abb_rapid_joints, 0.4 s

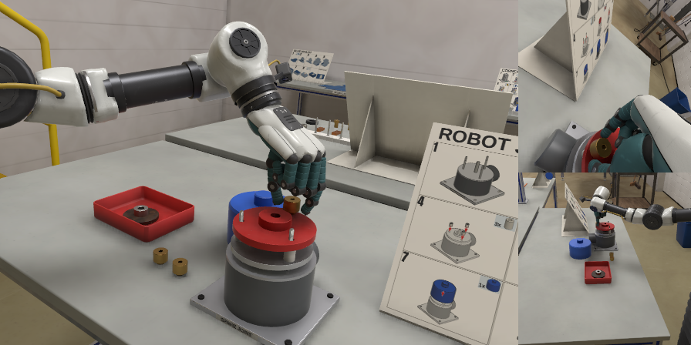R joints 68 29 32 -22 -83 63, 567 -623 151, 0 0 -100, 3 -100 0, 18, tips 15 24 124, 15 70 126, 6 43 73, -10 40 65, -22 38 58. Torso joints 337. Base. Camera 80 -902 387, 77 54 -33, 60 -80 8
MoveAbsJ [68.0,28.5,31.8,-21.6,-82.7,63.1], vmax, fine, tool0;
g_MoveTo 17.6;
Set_thumb [14.6,24.2,124.3];
Set_index [15.1,70.3,125.6];
Set_middle [6.3,43.3,73.3];
Set_ring [-9.7,40.0,64.8];
Set_little [-21.5,38.1,58.1];
Set_torso [336.8];
Set_base [0.0,0.0,0.0];

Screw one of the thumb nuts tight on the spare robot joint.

MoveAbsJ [54.3,36.0,55.6,2.8,-80.2,32.6], vmax, fine, tool0;
g_MoveTo 17.8;
Set_thumb [14.7,24.2,124.3];
Set_index [15.0,69.4,125.5];
Set_middle [5.7,43.6,74.0];
Set_ring [-9.7,40.0,66.0];
Set_little [-21.4,39.1,59.4];
Set_base [-0.1,0.0,0.0];
